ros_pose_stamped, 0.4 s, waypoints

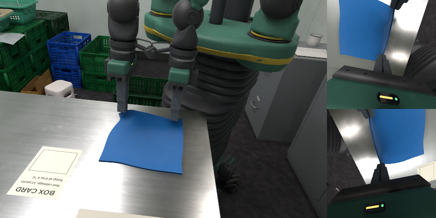R 458 -58 45, 8 3 -100, 89 45 9, 2. L 392 78 45, 8 3 -100, -89 -44 -9, 2. Camera 863 338 407, -71 -45 -54, -58 81 8
right_pose: {position: {x: 0.4579, y: -0.0581, z: 0.0453}, orientation: {x: 0.524, y: 0.851, z: 0.036, w: 0.025}}
right_gripper: {position: 0.0024}
left_pose: {position: {x: 0.3922, y: 0.0776, z: 0.0447}, orientation: {x: -0.849, y: 0.526, z: -0.025, w: 0.035}}
left_gripper: {position: 0.0021}

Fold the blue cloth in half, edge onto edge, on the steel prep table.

right_pose: {position: {x: 0.4579, y: -0.0582, z: 0.0703}, orientation: {x: 0.524, y: 0.851, z: 0.022, w: 0.014}}
right_gripper: {position: 0.0000}
left_pose: {position: {x: 0.3921, y: 0.0775, z: 0.0747}, orientation: {x: -0.850, y: 0.526, z: -0.017, w: 0.021}}
left_gripper: {position: 0.0000}
